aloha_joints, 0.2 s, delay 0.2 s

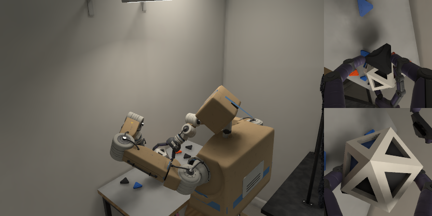R joints 82 19 -74 111 -62 -31 131, 447 32 165, 47 60 -65, 61 32 73, 87, tips 0 -52 145, 0 52 146. L joints 116 29 -96 92 -70 21 -49, 465 135 217, 17 -36 -92, 85 -43 32, 43, tips 0 29 146, 0 -30 146. Torso joints 467. Base. Camera -529 935 1020, 67 -64 -38, -71 -70 -5
[2.023, 0.500, -1.677, 1.601, -1.230, 0.364, -0.856, 0.34, 0.000, 0.029, 0.146, 0.000, -0.030, 0.146, 1.438, 0.331, -1.288, 1.932, -1.079, -0.546, 2.292, 0.69, 0.000, -0.052, 0.145, 0.000, 0.052, 0.146, 0.467, 0.000, 0.000, 0.000]

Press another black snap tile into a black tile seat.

[1.985, 0.489, -1.609, 1.653, -1.196, 0.368, -0.742, 0.22, 0.000, 0.021, 0.144, 0.000, -0.017, 0.143, 1.439, 0.331, -1.288, 1.933, -1.080, -0.547, 2.294, 0.57, 0.000, -0.024, 0.143, 0.000, 0.001, 0.135, 0.467, 0.000, 0.000, 0.000]
